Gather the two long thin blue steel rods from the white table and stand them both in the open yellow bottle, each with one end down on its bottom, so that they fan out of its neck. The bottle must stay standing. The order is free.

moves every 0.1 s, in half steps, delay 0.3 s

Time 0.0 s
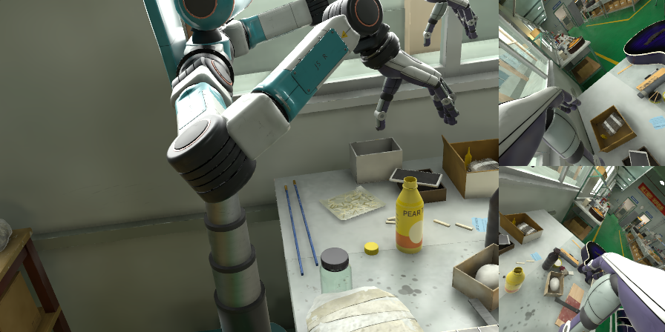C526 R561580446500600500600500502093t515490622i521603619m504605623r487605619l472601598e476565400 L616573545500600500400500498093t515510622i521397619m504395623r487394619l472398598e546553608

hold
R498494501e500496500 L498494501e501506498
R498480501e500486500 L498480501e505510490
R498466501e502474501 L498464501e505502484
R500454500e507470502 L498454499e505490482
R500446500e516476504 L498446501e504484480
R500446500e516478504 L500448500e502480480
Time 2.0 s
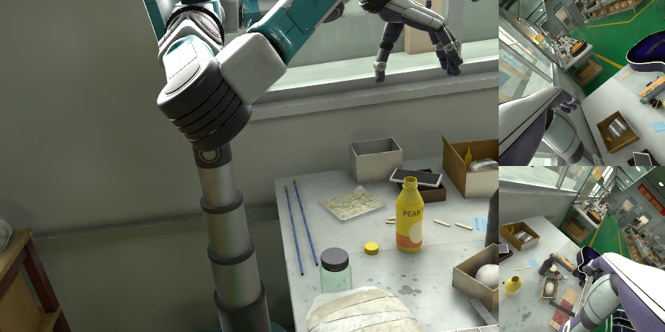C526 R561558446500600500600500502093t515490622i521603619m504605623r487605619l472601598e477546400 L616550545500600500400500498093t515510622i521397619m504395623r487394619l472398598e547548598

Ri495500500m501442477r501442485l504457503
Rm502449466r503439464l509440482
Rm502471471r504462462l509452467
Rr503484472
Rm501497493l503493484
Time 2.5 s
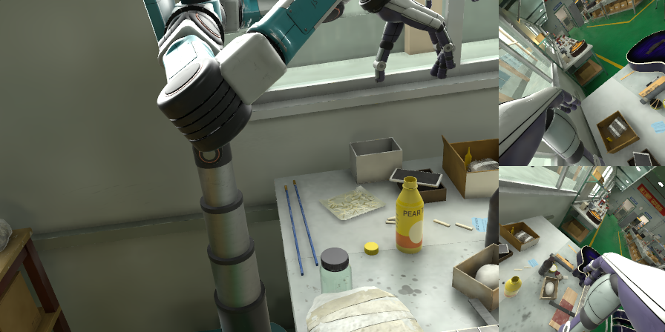C526 R561558446500600500600500502080t515490622i518603619m504566617r487570620l473581605e477546400 L616550545500600500400500498093t515510622i521397619m504395623r487394619l472398598e547548598

hold
R496506507t500504500i499497501r500500497l501499498
R492518515t500508500i499494502r500500498
R489538524t500510500i499491503
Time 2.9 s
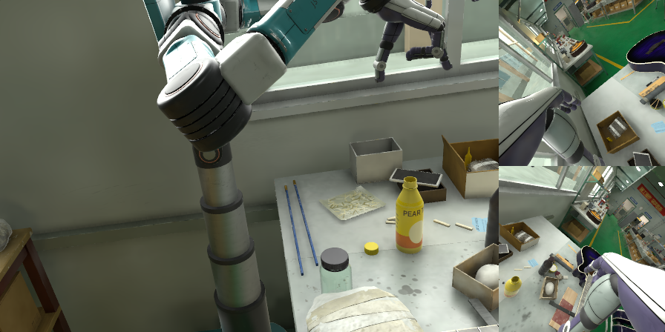C526 R561558446500600500600500502065t515490622i516603619m506537589r491532582l481534574e477546400 L616550545500600500400500498093t515510622i521397619m504395623r487394619l472398598e547548598

R485556534498500501500t500510499i500490502
R488572543t500510496i500490497 L498498501
R495586552498500501500t500511489i500490491
R497592553t500510487i500490486e538580514 L500500500
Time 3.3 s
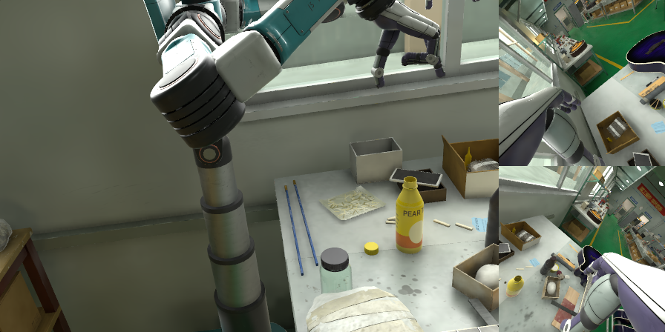C526 R560563449500600500600500502055t515497622i515597620m507536587r491532578l481532571e474543400 L616550545500600500400500499093t515510622i521397619m504395623r487394619l472398598e547548598

R499592552498500501500t501510489i501490487e536588516
R497592551t501509493i502490492
R495590552496500501500t502510495i502490497 L500498500
R492590550497500503500t501510497i501491499
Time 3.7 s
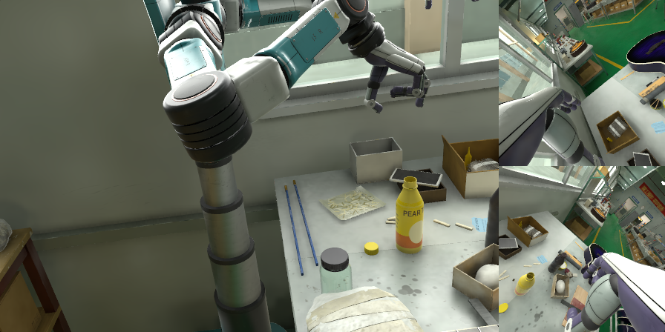C526 R559581460499600498600501502034t515511613i515584613m507536587r492532578l481532571e478553401 L616550545500600500400500498093t515510622i521397619m504395623r487394619l472398598e547548598

R489590552497500503500t501510498i501495500
R480590552496500501500t500503499i500495499
R475586554t500501500i500496500
R469584556498500501500
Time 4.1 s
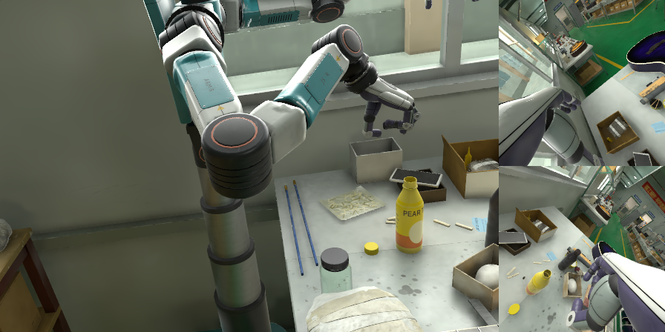C526 R558602471498600496600502502016t517523605i517571606m507536586r491532578l481532571e485571407 L616550545500600500400500498093t515510622i521397619m504395623r487394619l472398598e547548598

R463582555496500501500t500502500
R456578553496500501500t500500499i500498499
R450574555496500501500t500505498i501493497m500499497r500499497l501500497
R444572555496500501500t500502500i500500499m499500500r500500499l501500500
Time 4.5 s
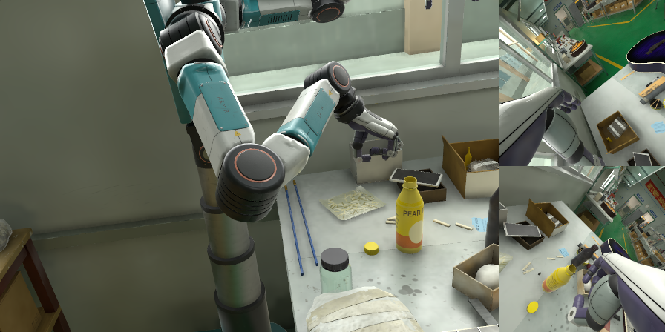C526 R553622483497600494600503502009t517527604i518566605m507536586r492532578l481532571e486587415 L616550545500600500400500498093t515510622i521397619m504395623r487394619l472398598e547548598

R442570556t500503499i500498499r500500499l501500500
R439566554499500502500t500499501i499504501m500501502r500500501e475546541
R434564556497500503500e474544544 L496500501
R431562555e468544545 L496498501
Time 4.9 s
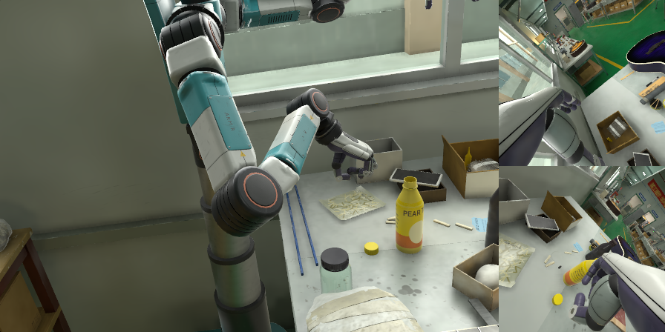C526 R542639495496600491600504501003t517531603i518562604m506536585r492531577l482532569e483601425 L616550545500600500400500498093t515510622i521397619m504395623r487394619l472398598e547548598

R434560556498500501500e466540546
R437560555
R437560553498500501500
R436558551
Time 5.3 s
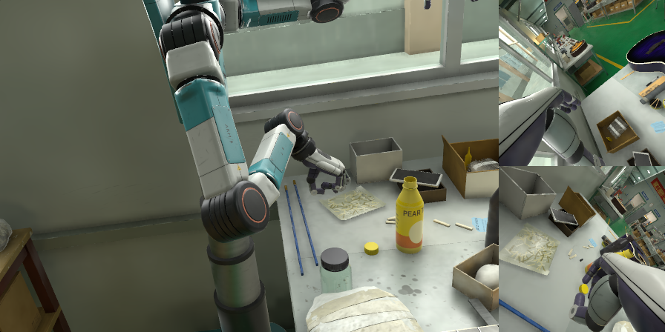C526 R527653508494599490600506501006t517530604i518565604m506537587r492531578l482532570e476611434 L615550545500600500400500498093t515510622i521397619m504395623r487394619l472398598e547548598

R442554549
R450550541
R461542531e484514528 L498500501
R474534523e494510521
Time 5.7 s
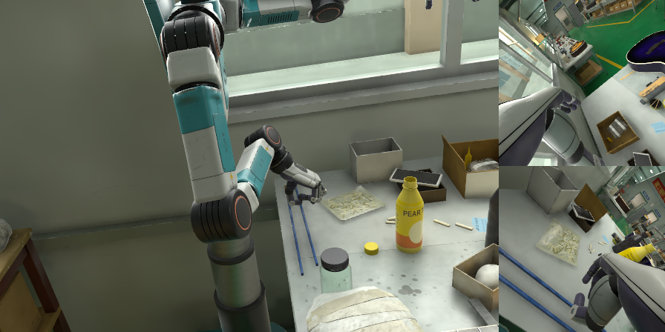C526 R514667519494599488600506501006t517530604i518566605m506537587r492531578l482532570e468618445 L616550545500600500400500499093t515510622i521397619m504395623r487394619l472398598e547548598

R485526513
R492516507
hold
hold
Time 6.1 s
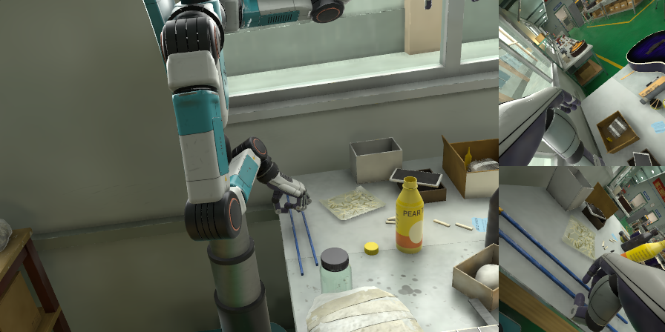C526 R505677527494599488600506501006t517530604i518566605m506537587r492531578l482532570e464622451 L615550545500600500400500498093t515510622i521397619m504395623r487394619l472398598e547548598

hold
R501502498
R499506496t501505499i501496499m500499499r500500498l500500499
R498508494t500502500i500498500m500499500r499500500l500500501
R498510494t501505498i501496498m500499499r500500499l501500500
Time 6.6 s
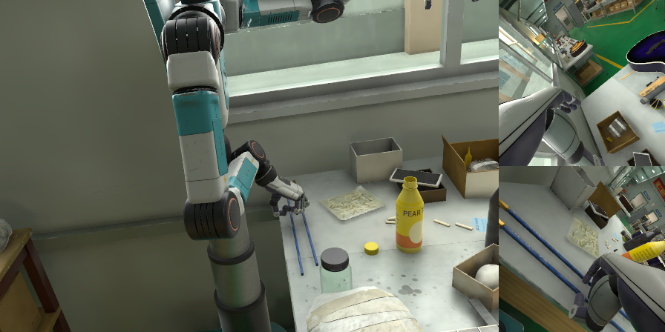C526 R504679528494599488600506501006t517530604i518566605m506537587r492531578l482532570e463622452 L616550545500600500400500498093t515510622i521397619m504395623r487394619l472398598e547548598

R498510494t500499501i500500501m500500501r500500501l501500501
R499508496498498501500t500498501i500501501
R499508496t499498501
R499510498
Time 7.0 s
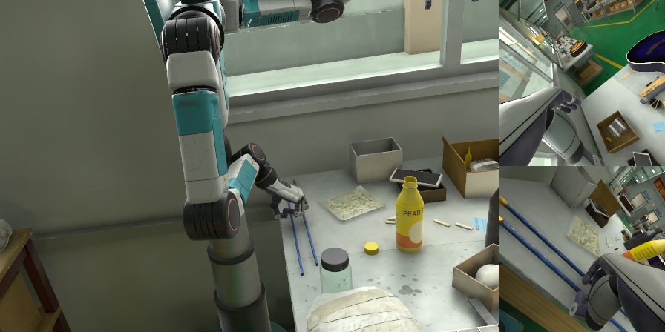C526 R504681527494599488600506501001t518533603i518563604m507536586r491531578l482532570e463622451 L615550545500600500400500498093t515510622i521397619m504395623r487394619l472398598e547548598

R499510498
R500510500
R498510501
R498510501
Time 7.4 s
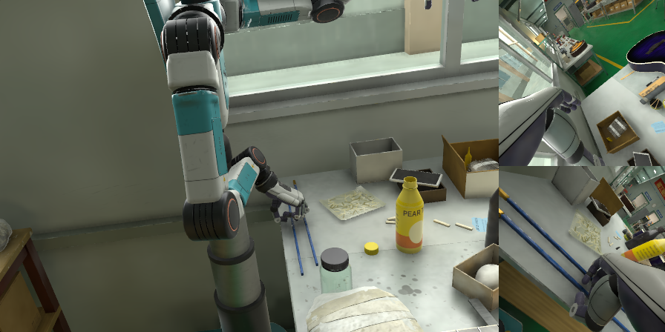C526 R504683526494599487600507502003t517532604i518564605m507536587r492531578l482532571e463622451 L616550545500600500400500498093t515510622i521397619m504395623r487394619l472398598e547548598

R500498500
R498498501
R498500501
hold
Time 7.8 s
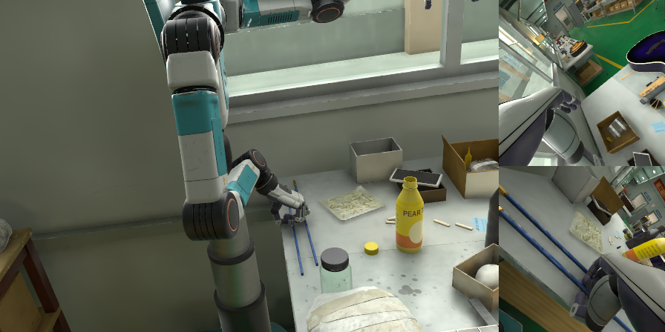C526 R504684526494599488600506502002t517532604i519562603m507536587r492531578l482532571e462622451 L615550545500600500400500498093t515510622i521397619m504395623r487394619l472398598e547548598

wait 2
Rt501502500i500499500
Rt500505500i500496500
hold
Ri500496499
Rt500502500i501495499
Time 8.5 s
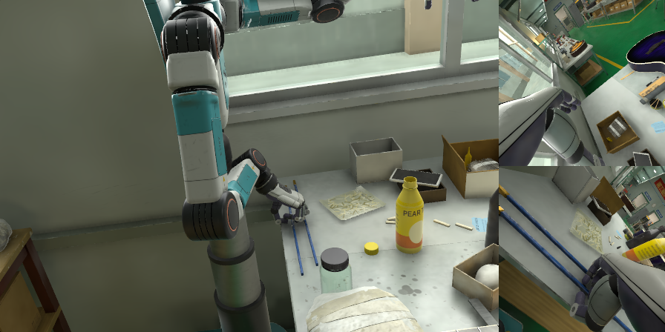C526 R504684526494599487600507502002t517532604i518563604m507536587r492531578l482532571e462622451 L615550545500600500400500498093t515510622i521397619m504395623r487394619l472398598e547548598

hold
Rt501502500i501495499
Rt500503500i500500499
R498504501t500501498i500497498m500500499r500500499
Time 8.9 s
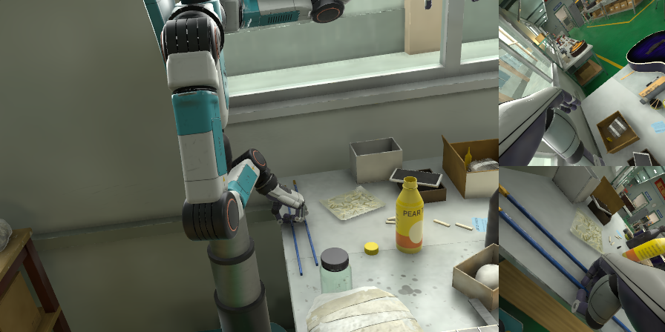C526 R504684526494599487600507502000t517537604i519558604m507536587r492531578l482532571e462622451 L616550545500600500400500498093t515510622i521397619m504395623r487394619l472398598e547548598

R498508501t501508494i502491494m500499497r500499496l501500497
R499510498t502513490i503486490m500498496l502499496
R498510499t502515490i502486491m500498496r500499496
R498508499t502517490m500498496r500499496l502499496
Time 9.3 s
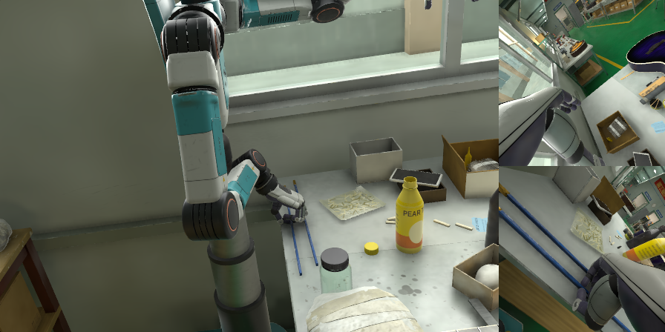C526 R504685526494599487600507502000t517538604i519556603m507536587r492531578l482532571e462622451 L615550545500600500400500498093t515510622i521397619m504395623r487394619l472398598e547548598

R498510499t502516491m500498496r500499496l501499496
Rm500499496r500499496l501499496
Rm500499496r500499496l501499496
Rt503516490m500499496r500499496l501500497
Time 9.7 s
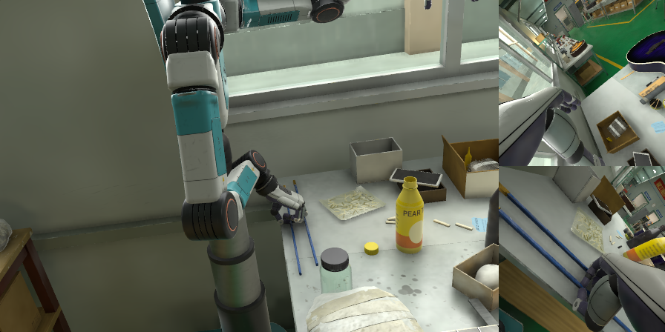C526 R504685526494599488600506502000t517539603i520554601m507533582r492530574l483531565e462622451 L615550545500600500400500498093t515510622i521397619m504395623r487394619l472398598e547548598

Rm500499496r500499496
Rm500499496r500499496l501501498
R500498500500500500500
R504496499m500500497r500500496l500501499
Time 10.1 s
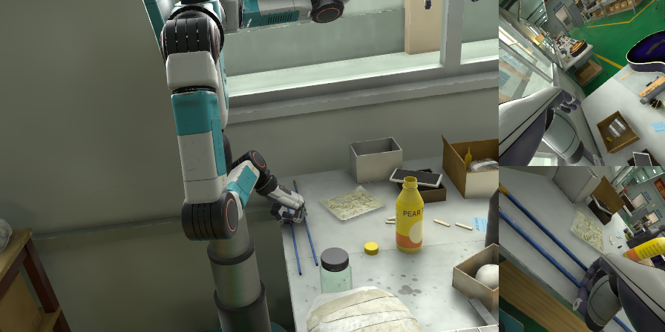C526 R504685526494599488600506502000t517539603i520554601m507532577r492529570l484529561e462622451 L615550545500600500400500498093t515510622i521397619m504395623r487394619l472398598e547548598

R508490498
R510474499498500501500t503517488m500501498l500501499
R515460502
R525448505m500501498r499501497
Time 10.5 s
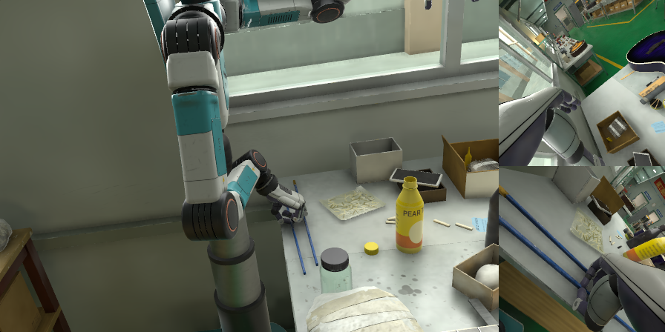C526 R504685526494599488600507502000t517539603i520554602m507531573r492528566l483530558e462622451 L616550545500600500400500498093t515510622i521397619m504395623r487394619l472398598e547548598

R533440505
R542434502e534500502
R553428496502500499500e544498499
R560426486510502499500e538490482
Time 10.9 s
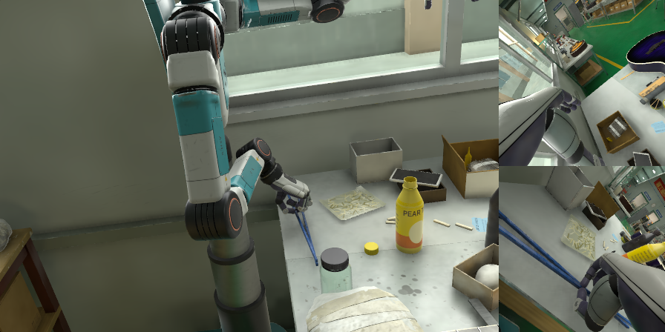C526 R508677526494599488600507502000t517539603i520554602m507532571r492529565l483531557e464622451 L615550545500600500400500498093t515510622i521397619m504395623r487394619l472398598e547548598

R567428473519504500500e533478463
R569428464525506501500e526470450
R567430459529506498500e524462440
R565430453529506498500
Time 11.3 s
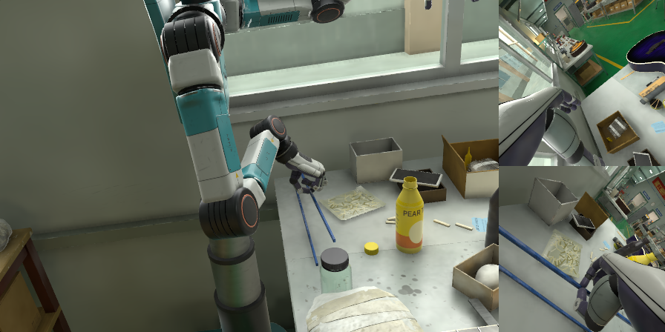C526 R521659524494600493600506501000t517539603i520554602m507533570r492529564l483531556e472621450 L616550545500600500400500498093t515510622i521397619m504395623r487394619l472398598e547548598

R564430451529506498500
R562430450529508499500
R559430448529508499500
R557428447529506498500
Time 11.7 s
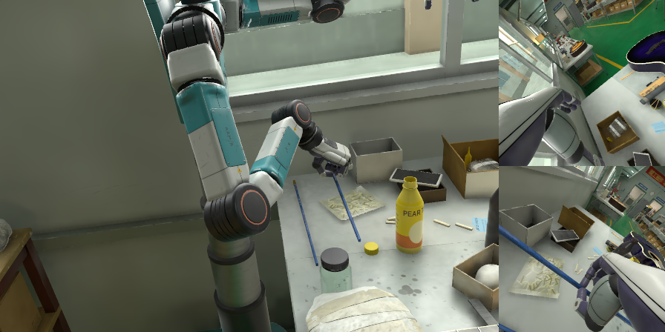C526 R536644515495599515600506498000t517539603i520554602m507533570r492529564l483531556e477613437 L616550545500600500400500498093t515510622i521397619m504395623r487394619l472398598e547548598

R557428447529506498500
R555428448531506499500
R555428448531508499500e497430449
R553426448531508499500
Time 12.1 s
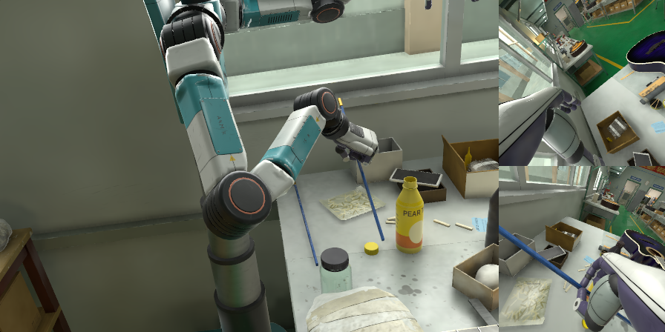C526 R549628504497593537600506494000t517539603i520554602m507533570r492529564l483531556e479600423 L616550545500600500400500498093t515510622i521397619m504395623r487394619l472398598e547548598

R551424449533508498500
R547424450535508498500
R544426453535508498500
R541428458535508498500
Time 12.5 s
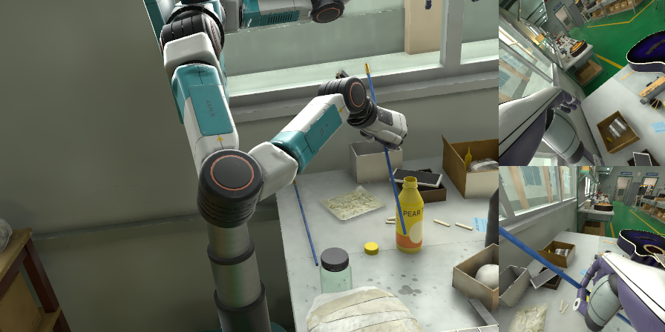C526 R562611494500582558599507490000t517539603i520554602m507533570r492529564l483531556e478585412 L616550545500600500400500498093t515510622i521397619m504395623r487394619l472398598e547548598

R536430462535508498500
R530436468535508498500
R524442476535508500500
R517450486535508500500
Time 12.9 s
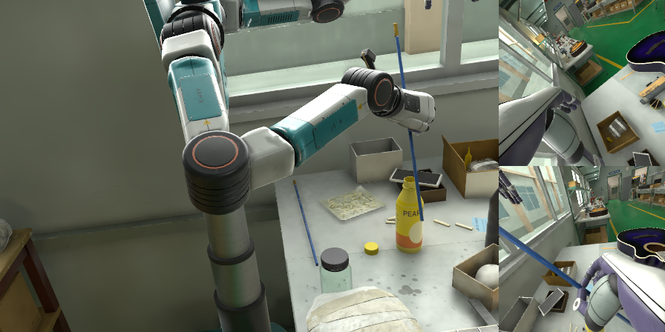C526 R572594484506563577599508486000t517539603i520554602m507533570r492529564l483531556e476575406 L616550545500600500400500498093t515510622i521397619m504395623r487394619l472398598e547548598

R510456493535508498500
R502468499531508499500
R497478505527506498500
R493486512525506499500
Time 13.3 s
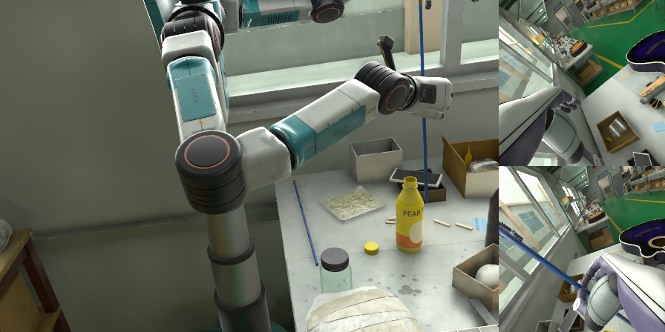C526 R577581480511540591598511483000t517539603i520554602m507533570r492529564l483531556e474574406 L616550545500600500400500498093t515510622i521397619m504395623r487394619l472398598e547548598

R492492515523504499500
R491496513518504499500
R493498511514504498500
R497500509508502500500
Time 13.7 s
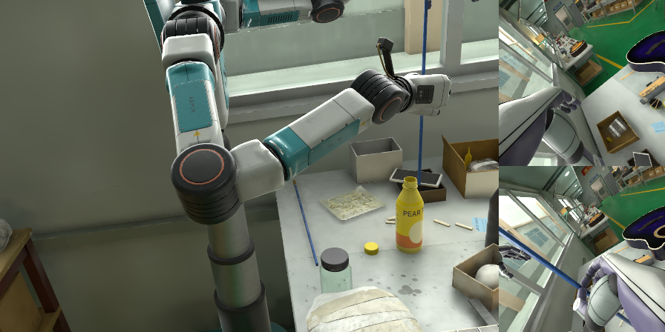C526 R577576482516521596597514480000t517539603i520554602m507533570r492529564l483531556e471580408 L616550545500600500400500498093t515510622i521397619m504395623r487394619l472398598e547548598

R499502509504500501500
hold
hold
hold
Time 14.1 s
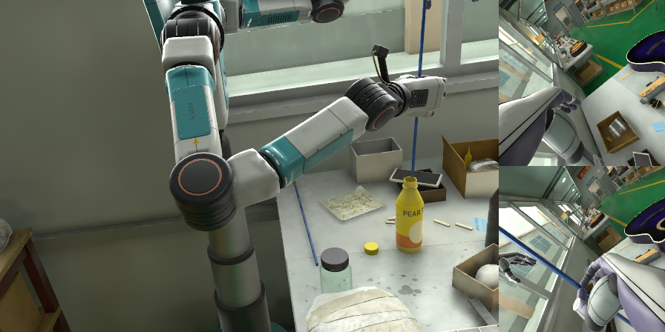C526 R576575484519511598597515480000t517539603i520554602m507533570r492529564l483531556e469584410 L615550545500600500400500498093t515510622i521397619m504395623r487394619l472398598e547548598

hold
R500502508
R501506518
R502510520
R503512516
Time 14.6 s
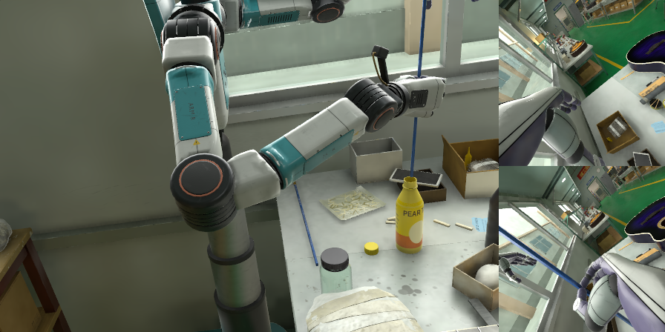C526 R576576484518511598597516480000t517539603i520554602m507533570r492529564l483531556e469585411 L616550545500600500400500498093t515510622i521397619m504395623r487394619l472398598e547548598

R500518508502500499500
R499522502t504517487i502488492r500500499
R498524499
R499528498
